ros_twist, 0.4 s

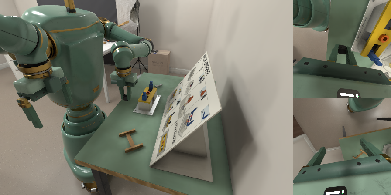R 287 -379 973, 0 0 -100, 0 100 0, 110. L 386 -92 864, 0 0 -100, 100 -1 0, 23. Base. Camera 659 -643 1254, -25 80 -55, 96 29 -1

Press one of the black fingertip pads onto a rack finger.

right_twist: {linear: {x: 0.000, y: 0.000, z: 0.000}, angular: {x: 0.00, y: 0.00, z: 0.00}}
right_gripper: {position: 0.110}
left_twist: {linear: {x: 0.040, y: -0.002, z: 0.149}, angular: {x: 0.00, y: 0.00, z: 0.00}}
left_gripper: {position: 0.000}
cmd_vel: {linear: {x: 0.000, y: 0.000}, angular: {z: 0.000}}
